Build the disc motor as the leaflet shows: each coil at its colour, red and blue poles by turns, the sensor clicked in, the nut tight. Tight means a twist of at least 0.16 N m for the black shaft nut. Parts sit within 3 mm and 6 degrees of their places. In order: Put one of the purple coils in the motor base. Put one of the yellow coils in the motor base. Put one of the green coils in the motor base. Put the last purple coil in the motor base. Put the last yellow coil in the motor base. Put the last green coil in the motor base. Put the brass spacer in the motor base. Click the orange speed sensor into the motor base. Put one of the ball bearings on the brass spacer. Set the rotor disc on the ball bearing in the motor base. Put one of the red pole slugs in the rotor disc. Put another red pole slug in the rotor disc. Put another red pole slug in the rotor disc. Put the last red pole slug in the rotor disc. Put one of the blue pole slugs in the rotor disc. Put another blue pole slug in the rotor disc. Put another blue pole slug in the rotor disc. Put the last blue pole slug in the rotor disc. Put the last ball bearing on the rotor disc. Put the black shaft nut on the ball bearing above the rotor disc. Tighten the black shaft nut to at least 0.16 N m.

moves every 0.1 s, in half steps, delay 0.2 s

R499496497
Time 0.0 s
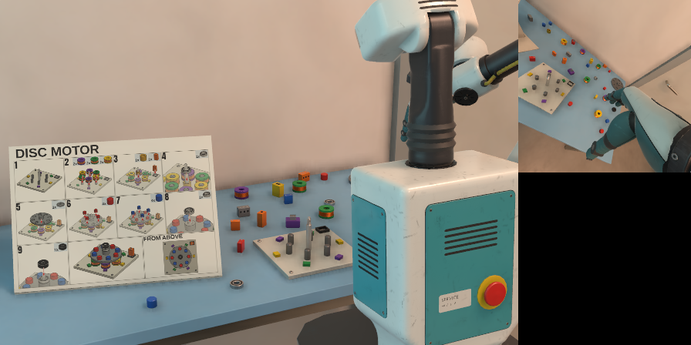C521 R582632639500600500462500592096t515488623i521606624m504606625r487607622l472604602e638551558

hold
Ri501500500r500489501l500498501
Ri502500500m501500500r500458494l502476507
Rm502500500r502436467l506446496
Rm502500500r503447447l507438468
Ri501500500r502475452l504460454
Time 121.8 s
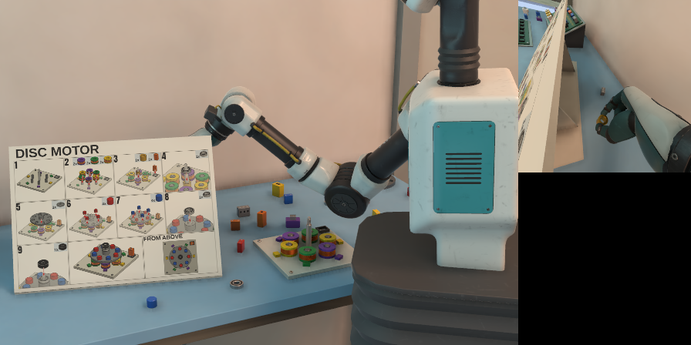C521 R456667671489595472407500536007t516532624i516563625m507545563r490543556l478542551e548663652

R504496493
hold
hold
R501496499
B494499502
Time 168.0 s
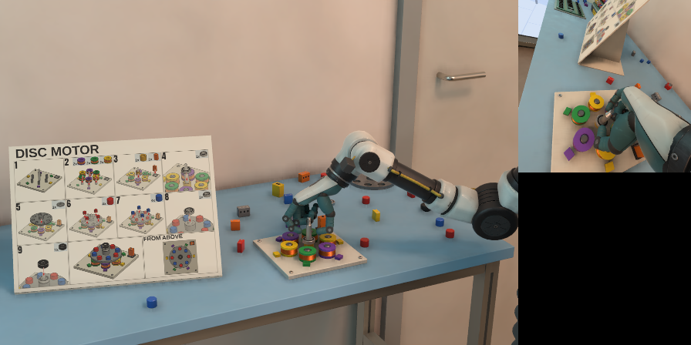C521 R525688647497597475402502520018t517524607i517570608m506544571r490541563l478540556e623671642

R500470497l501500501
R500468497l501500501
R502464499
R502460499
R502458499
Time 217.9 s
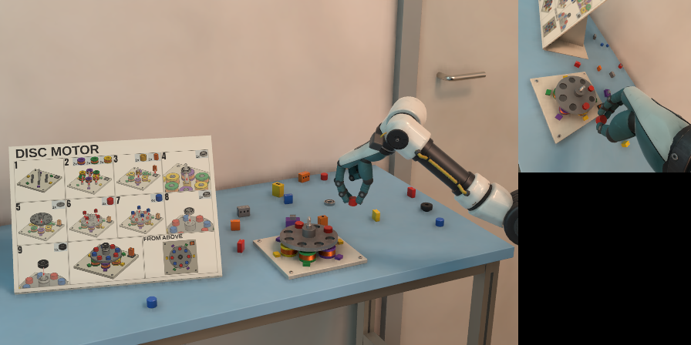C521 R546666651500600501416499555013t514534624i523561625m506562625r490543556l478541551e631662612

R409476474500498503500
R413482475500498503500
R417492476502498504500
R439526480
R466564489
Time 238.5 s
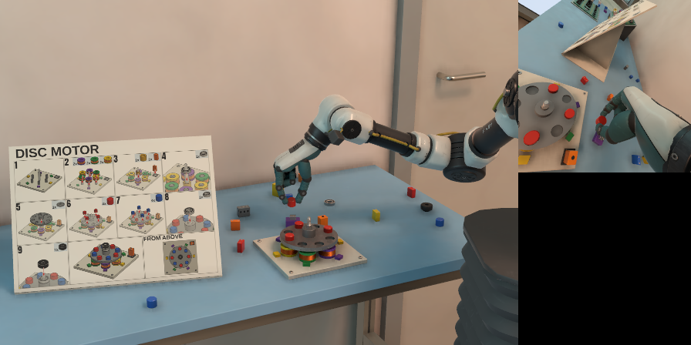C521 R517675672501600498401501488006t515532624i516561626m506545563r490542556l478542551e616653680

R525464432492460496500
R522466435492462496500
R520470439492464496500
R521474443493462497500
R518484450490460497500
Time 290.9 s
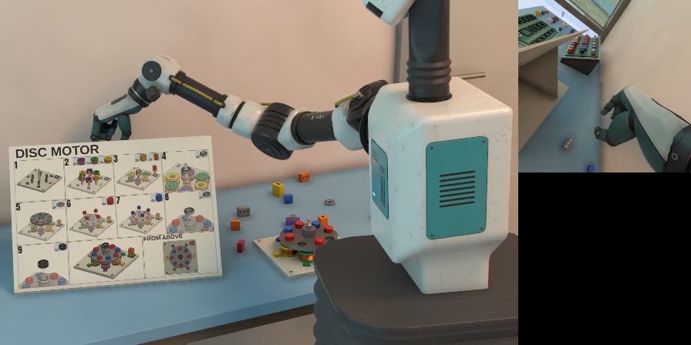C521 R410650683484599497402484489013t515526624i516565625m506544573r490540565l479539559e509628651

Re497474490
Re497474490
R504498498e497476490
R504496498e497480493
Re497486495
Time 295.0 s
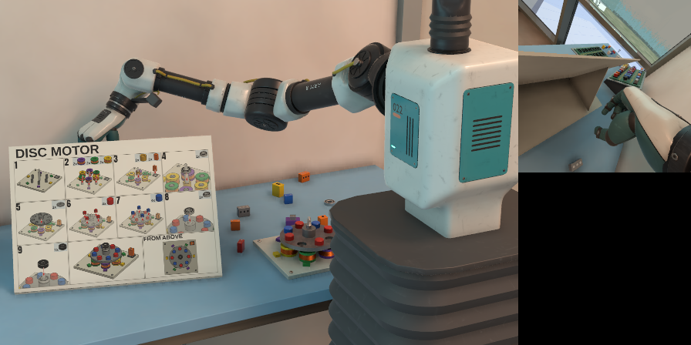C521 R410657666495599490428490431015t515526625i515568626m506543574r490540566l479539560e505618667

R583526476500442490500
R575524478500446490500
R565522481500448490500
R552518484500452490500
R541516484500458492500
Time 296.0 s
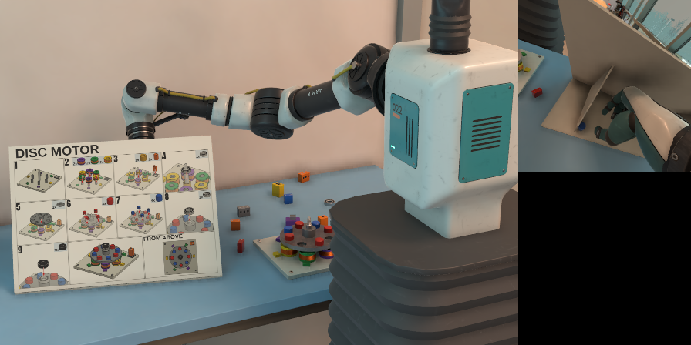C521 R443672657517598496505495400015t515526625i515568626m506543574r490540566l479539560e507623666

R505534495
R503518497
hold
hold
hold
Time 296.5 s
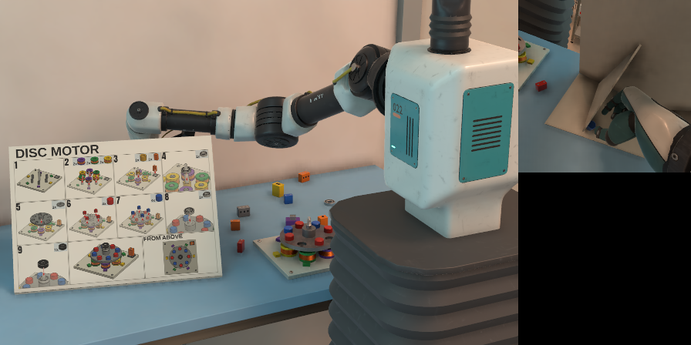C521 R445683656518598495506494400015t515526625i515568626m506543574r490540566l479539560e508628664

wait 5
R502496500
hold
R501496498
hold
hold
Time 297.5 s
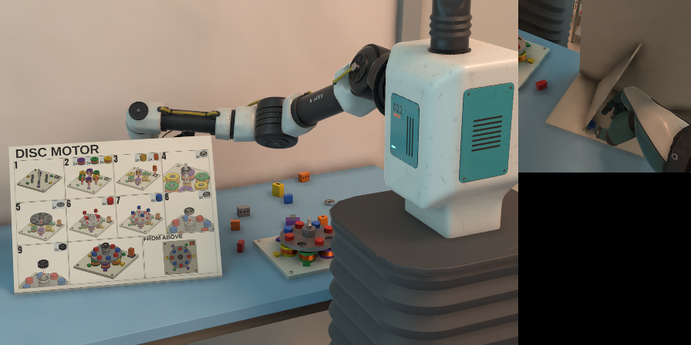C521 R445683657517598495506494400015t515526625i515568626m506543574r490540566l479539560e508628664

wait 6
R508512498
R510526498
R512528497
R508522498502498500500
R506520499
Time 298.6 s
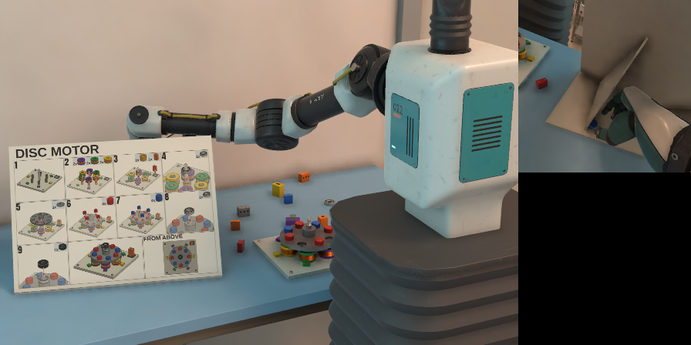C521 R446686657517598495506494400015t515526625i515568626m506543574r490540566l479539560e508629663

R505518497
R506516499
R506514499
R503506497
hold
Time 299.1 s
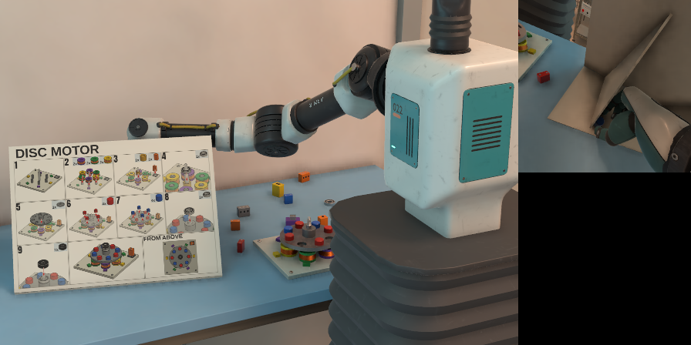C521 R447692657518598496507495400015t515526625i515568626m506543574r490540566l479539560e508632661

R502496500
Rt500506500i501494500
hold
Rt500506500i501493500
Rt500506500i500494500
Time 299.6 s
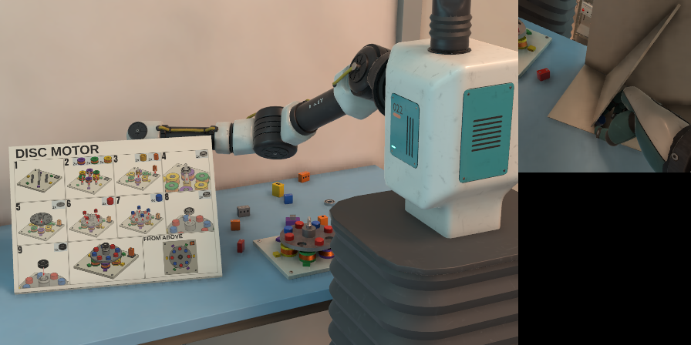C521 R447694657518598496507495400014t515527625i515567626m506543574r490540566l479539560e507632660

Rt500504499i500495499
Rt501508497i501491497m500500498r500500498l500500498
Rt501513495i502487495m500500497r500500497
Rt501514495l500500497
Rt501515496i502487496m500500497r500500497
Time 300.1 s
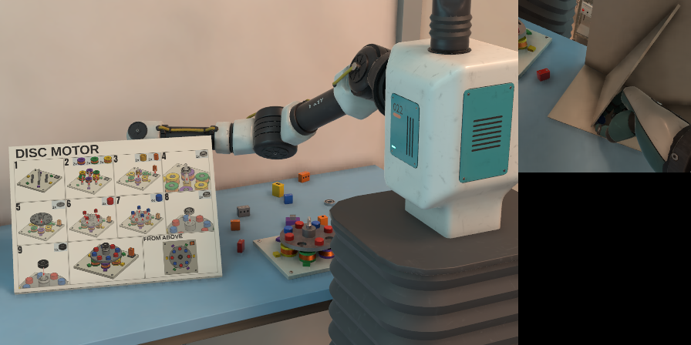C521 R447693657518598496507495400007t515531625i515561626m506544574r490540566l479539559e507632660

Rm500500497r500500497l501500497
Rt501514496m500500497
Rm500500497r500500497l501501498
Rm500500497l500500498
R503494497m500500497r499500497l500500498
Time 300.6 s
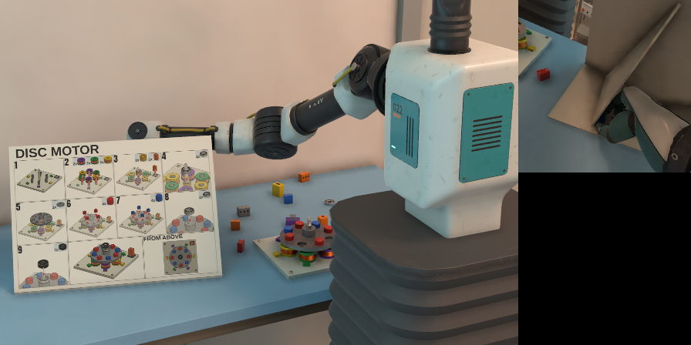C521 R447694657518598496507495400006t515532624i515561626m506544569r491540561l479539555e507632660

R501486498
R498478499m500500497r499501498l500501498
R494466499
R493458497
R495454497i502486495m500501498r500501499l500501499
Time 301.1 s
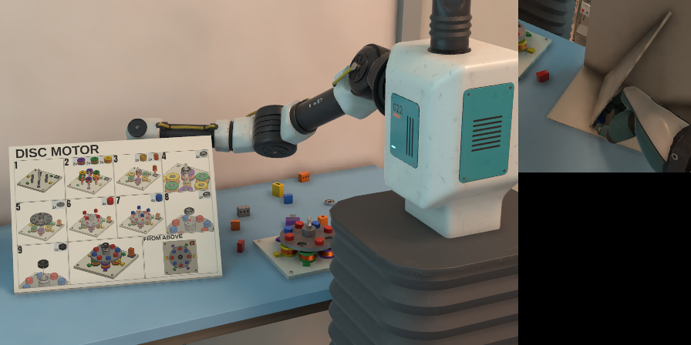C521 R446691657518598496507495400006t515532624i515561626m507544565r490540558l479540552e507631661

R496458499
R500474500
R503488497r500502499
hold
hold
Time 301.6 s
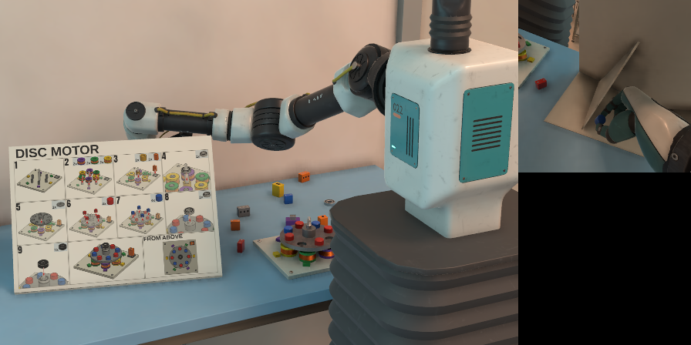C521 R444683657518598496507495400006t515532624i515561626m507545563r490541557l478542551e507628663

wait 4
R497476505502502501500
R489454513505504505500
R475436526511508510500
R465430535517514512500
R451424536526524516500
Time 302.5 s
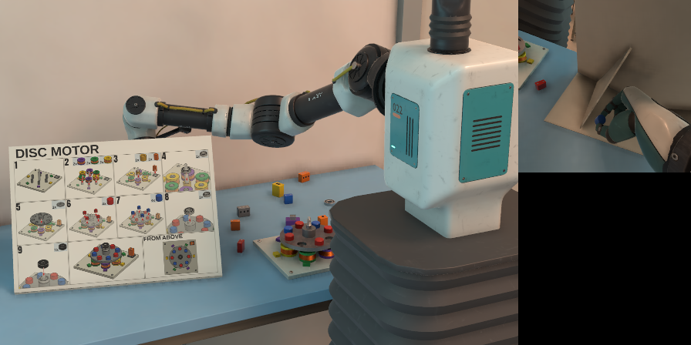C521 R442678658516599498506497400006t515532624i515561626m507545563r490543556l478542551e507626664

R444422532533534517500
R444424523531538519500
R448430514525538521500
R452436505520534522500
R456440496516530523500
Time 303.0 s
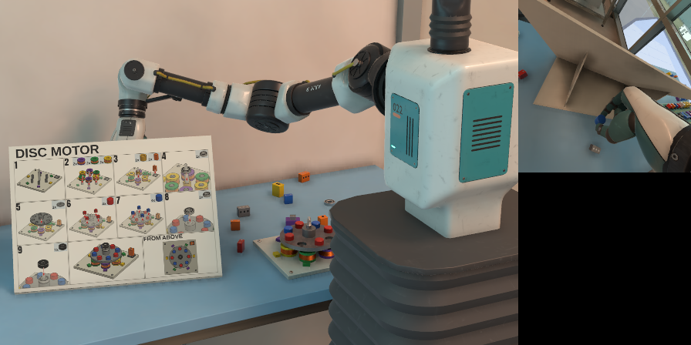C521 R428659668505598519480519404006t515532624i515561626m507545563r490543556l478542551e505619667

R458440489512528526500
R459438483508526527500
R463440474504522526500
R467442465500518527500
R472444457498512527500
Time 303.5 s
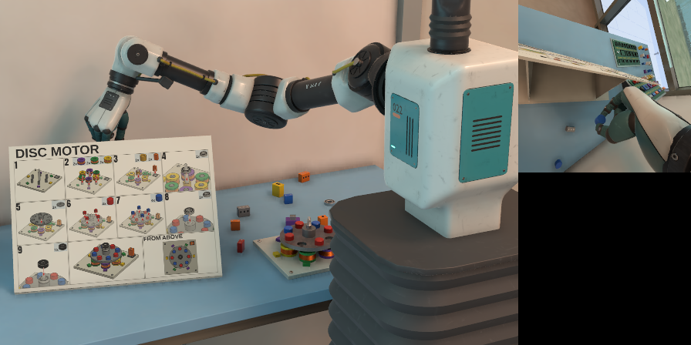C521 R415643668491594532449524417006t515532624i515561626m507545563r490543556l478542551e504617667

R475446453496510528500
R477444446492508529500
R480446443490506527500
R487456437489504523500
R496474431488502517500
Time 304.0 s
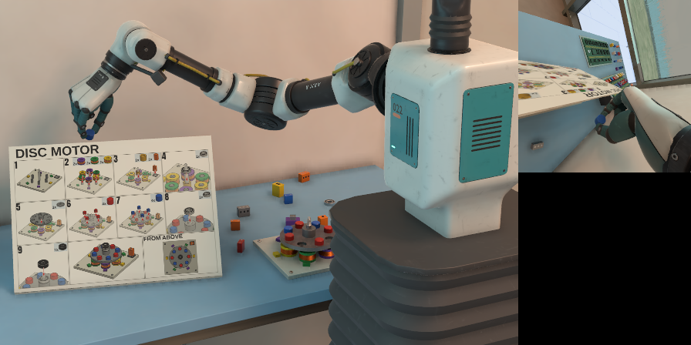C521 R406629656472591532435507424006t515532624i515561626m507545563r490543556l478542551e504617667

R508502439489500505500
R518528446491496496500
R523542449490494492500
R527544447489496488500
R535548440489496486500
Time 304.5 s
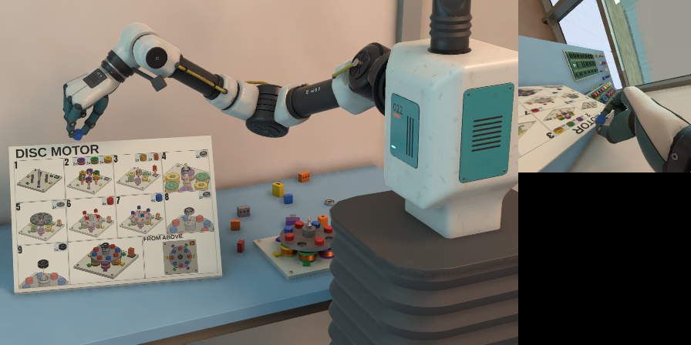C521 R405626640463590524434493425006t515532624i515561626m507545563r490543556l478542551e505622665

R542556433488494484500
R550560431486494483500
R553558430486496483500
R556554433486496483500
R561554434485496481500
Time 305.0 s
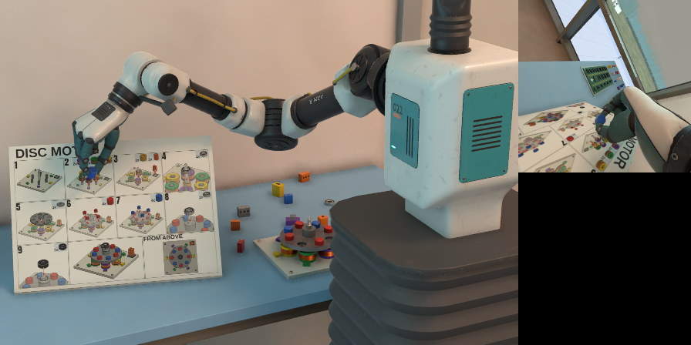C521 R415641623475596511437492423006t515532624i515561626m507545563r490543556l478542551e509629663

R565552435485496479500
R567548437485496479500
R570542438485498479500
R571540442485498481500
R566534450487498480500
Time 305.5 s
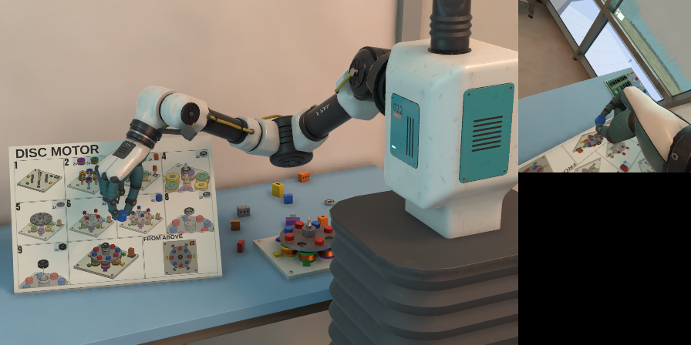C521 R432657605492600498438493422006t515532624i515561626m507545563r490543556l478542551e515638661

R558524460490498484500
R548518466491498486500
R535512475493500489500
R521506485
R507500494498500499500
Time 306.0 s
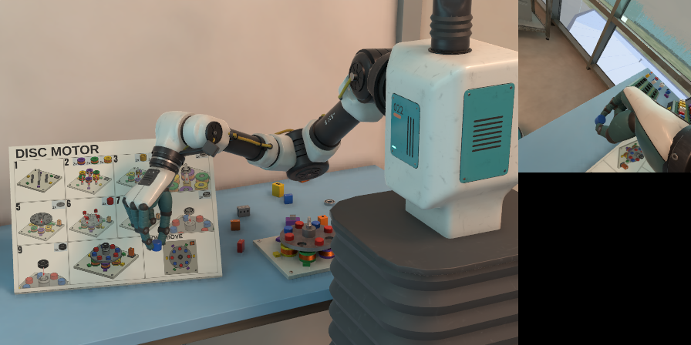C521 R449665593508599487438494422006t515532624i515561626m507545563r490543556l478542551e523645660

hold
hold
hold
hold
hold
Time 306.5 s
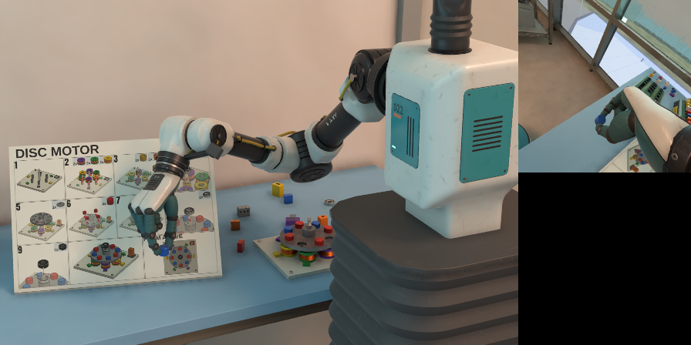C521 R452667591511598484438494422006t515532624i515561626m507545563r490543556l478542551e524645660

R499498496
hold
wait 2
B497501496
B487503485
R504496499 B474506469
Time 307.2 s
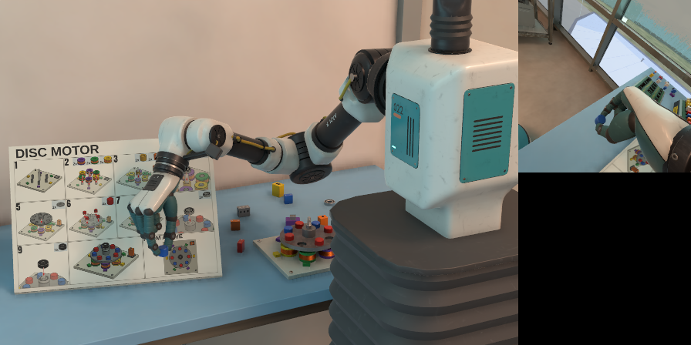C521 R451667591511598484438494422006t515532624i515561626m507545563r490543556l478542551e524646659

R513492501500500502500 B461509453
B452512442
B445514434
B442515431
B444514433
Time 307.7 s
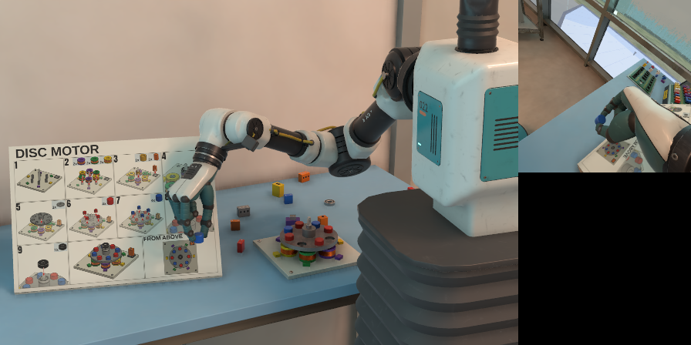C521 R471667609508598484428495431006t515532624i515561626m507545563r490543556l478542551e553645668

B451513440
B459511450
B470507464
B483504480
hold
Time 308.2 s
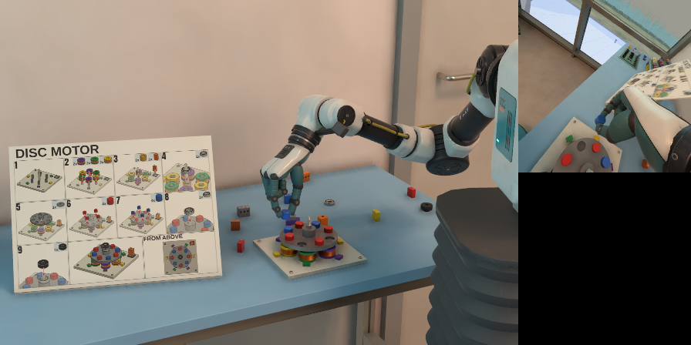C521 R514666634504598482414494450006t515532624i515561626m507545563r490543556l478542551e605646671

hold
hold
hold
hold
hold
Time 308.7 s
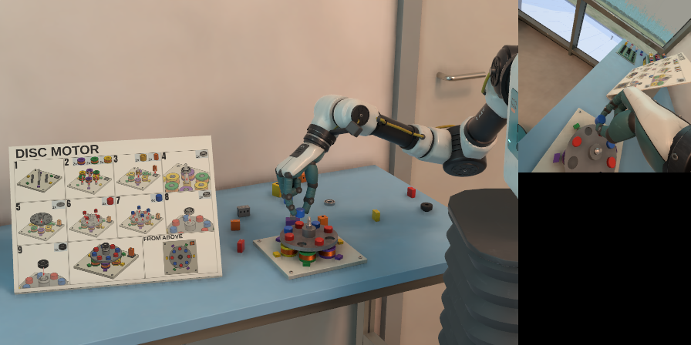C521 R518667637504598482412495453006t515532624i515561626m507545563r490543556l478542551e612646671

hold
hold
hold
hold
R500498497e504494495
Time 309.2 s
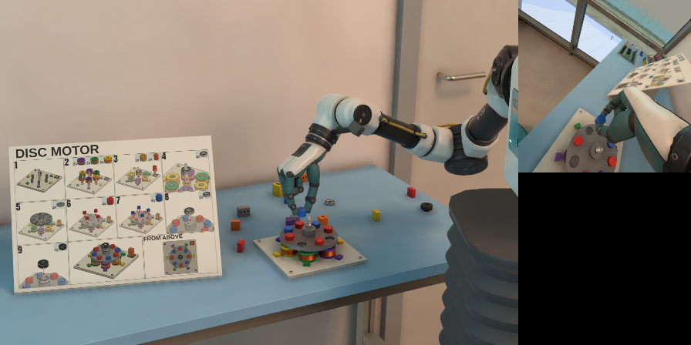C521 R520667637504598482412494453006t515532624i515561626m507545563r490543556l478542551e613646671

Re506492488
Re507488485
R500498497
R500498497e505492496
hold
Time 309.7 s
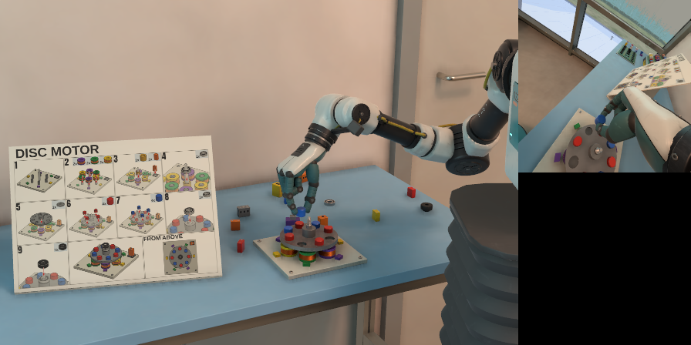C521 R519667637504598482412494453006t515532624i515561626m507545563r490543556l478542551e613645668

hold
hold
hold
R504518499
R507540500
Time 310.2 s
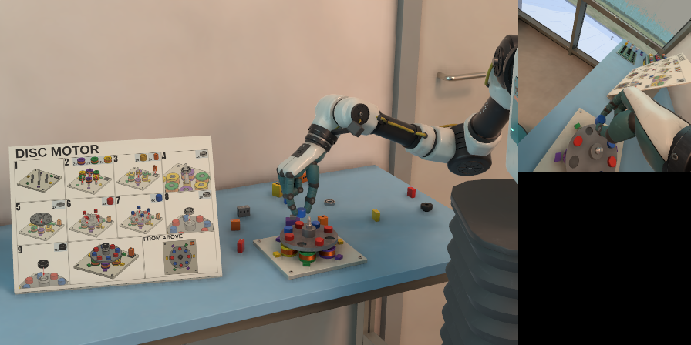C521 R519667637504598482412494453006t515532624i515561626m507545563r490543556l478542551e614645667

R506552498502500499500
R503550498
R500540497
R499528498
R499516498
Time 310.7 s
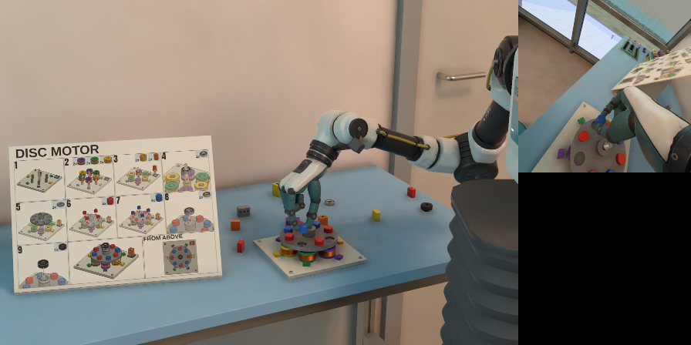C521 R521677637504598482412495452006t515532624i515561626m507545563r490543556l478542551e616649662

hold
hold
R502496499
hold
hold
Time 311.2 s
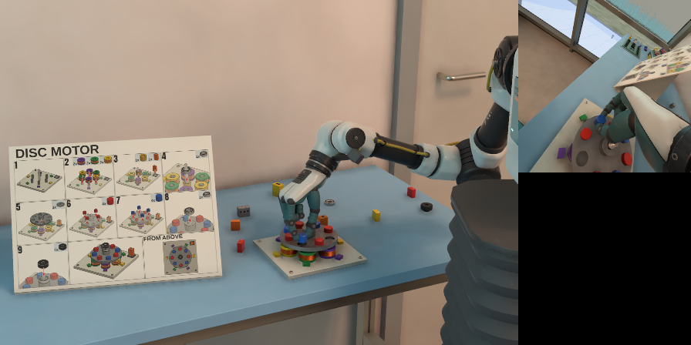C521 R520682637504598482412495453006t515532624i515561626m507545563r490543556l478542551e617651660

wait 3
R500498497
R499500498
R499502498
hold
R500500497
R500502497
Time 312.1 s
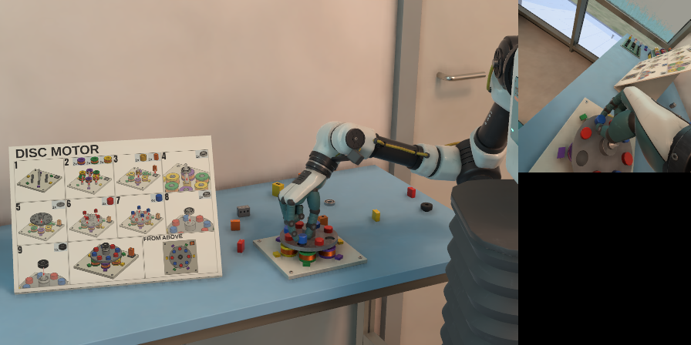C521 R520682637504598482412495453006t515532624i515561626m507545563r490543556l478542551e617651660

R500504497
R499502498
hold
R500498497
hold
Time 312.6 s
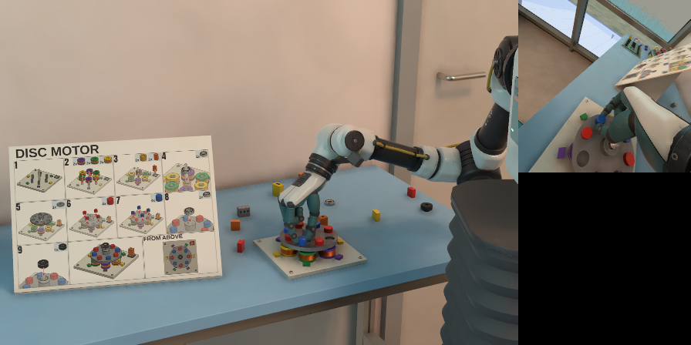C521 R520684637504598482412495453006t515532624i515561626m507545563r490543556l478542551e617652659

R502498499
hold
Rt501507498i501493498
Rt499500500i500499500
Rt500498500i500502500
Rt500496500i500504500
Rt500496500i500504500
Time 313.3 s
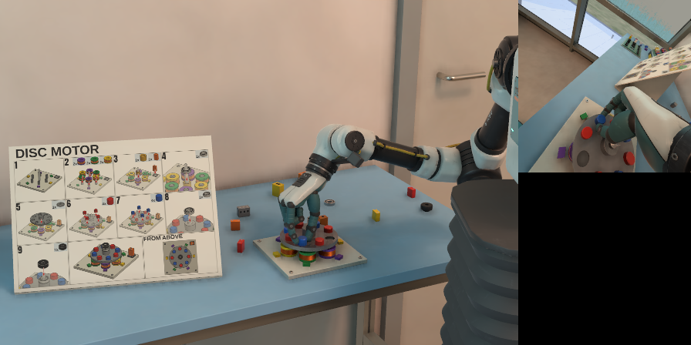C521 R520684637504598482412495453008t515531624i515562626m507545563r490543556l478542551e617652659

hold
Rt500497500
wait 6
R500496497t501499500
hold
Rt501500500m500500502r500499501l500499501
Rt500501500r500497503l501498503
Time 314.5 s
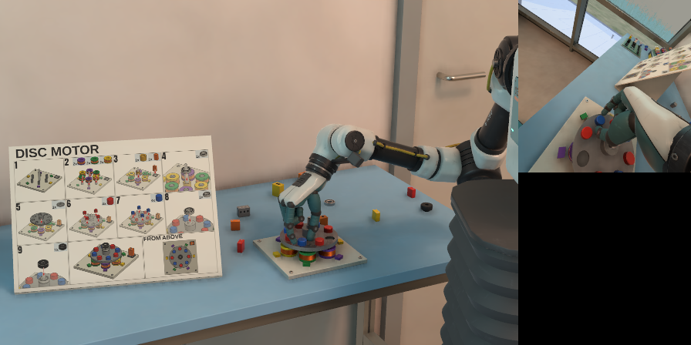C521 R520684637504598482412495453015t515526624i515566626m507545563r490543556l478542551e617652659

Rm500499507r500498506l501498505
Rm500499504r500499504
R499492498m500499507r500500503
R499480498m499500505r500500502l500500502
R500468497t500498500i500502499m499500505r500500502
R502460499r500500502l500500502
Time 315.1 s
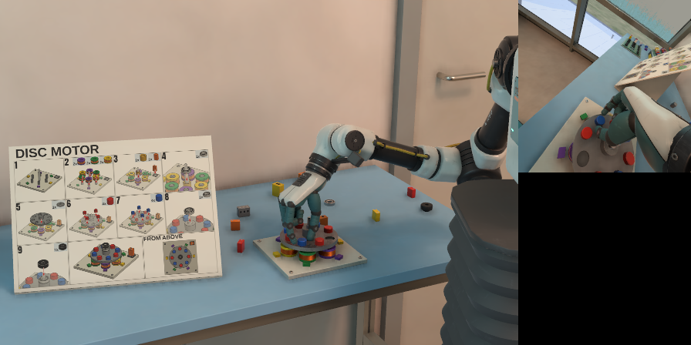C521 R520683637504598482412495453014t515526624i515567626m507544569r490540561l479539556e617652659

R501454502m500500502r500500502l500500502
R499446506r500500502
R497444517r500500502l500500502
R496442535
R496458555504502502500r500500501
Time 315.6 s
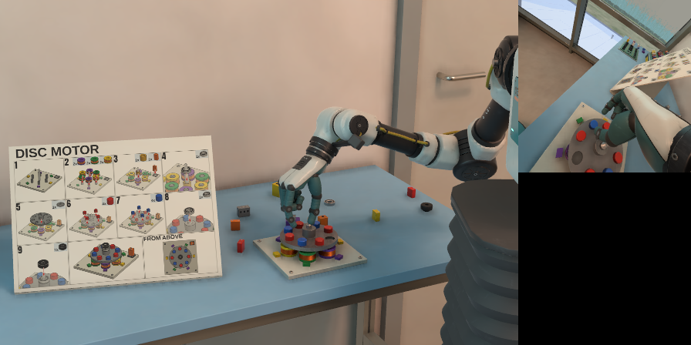C521 R520673638504598483412495453017t515525624i515568625m506544574r490540564l478539559e616646666

R494478574512504506500
R494500586516506505500
R491512593516506505500
R490520599514506505500
R490522599514506505500
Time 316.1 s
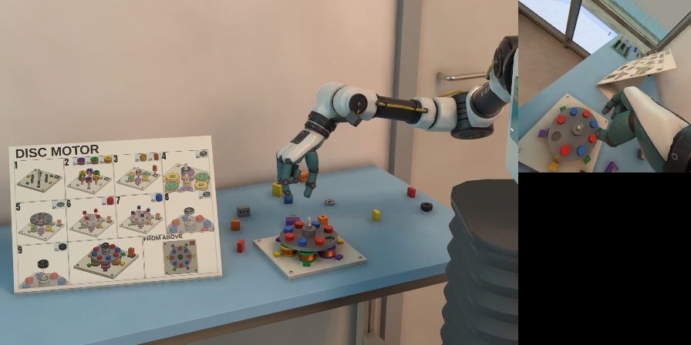C521 R519665655501599490411496454017t515525624i515568625m506544574r490540566l478539560e618628682

R492522600514506505500
R492520598514506505500
R492520598514506505500
R491520596514506505500
R492522598514506505500
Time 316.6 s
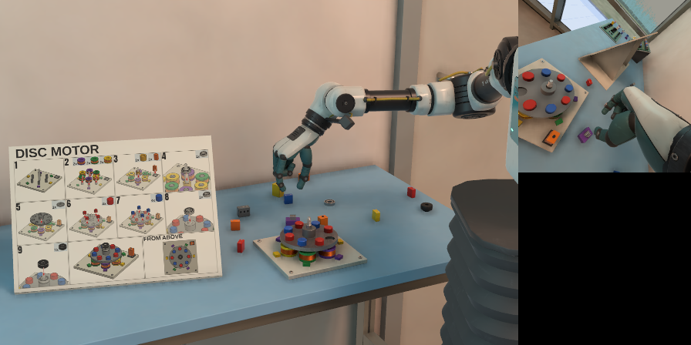C521 R516671683496600502409497459017t515525624i515568625m506544574r490540566l478539560e619619687

R493522599515506504500
R494522596515506504500
R491520593515506507500
R493518585514504505500
R493514575512504503500
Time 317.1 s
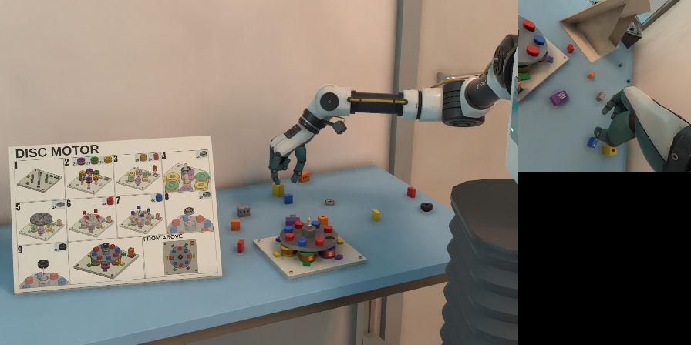C521 R514678710493599514407498464017t515525624i515568625m506544574r490540566l478539560e613624684

R495510558510504503500
R496508542507504502500
R498504531507502502500
R499500523
R501498512
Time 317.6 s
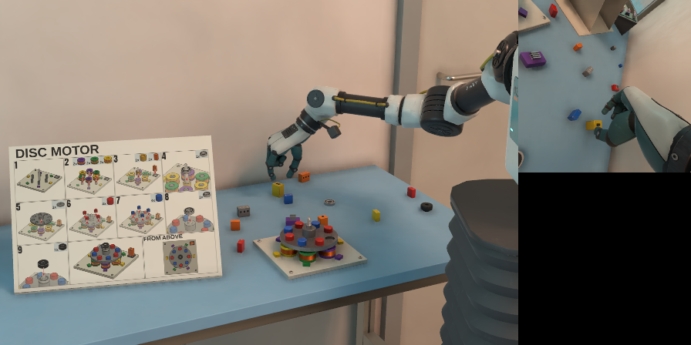C521 R511682729490597522406498467017t515525624i515568625m506544574r490540566l478539560e601626680

R501498502
hold
hold
hold
hold
R503494498
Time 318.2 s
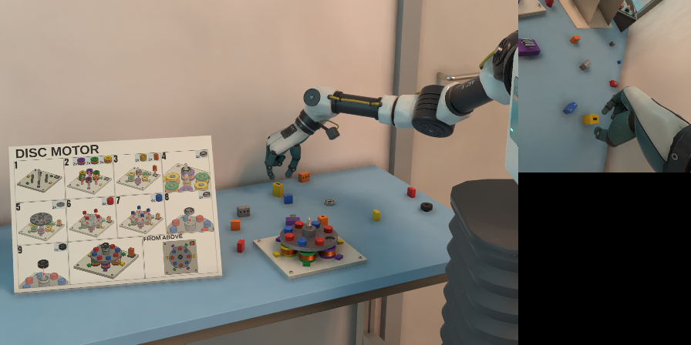C521 R511683733489596524406498467017t515525624i515568625m506544574r490540566l478539560e598626679

hold
R505494496
R505494496
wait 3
B504500501
B511501504
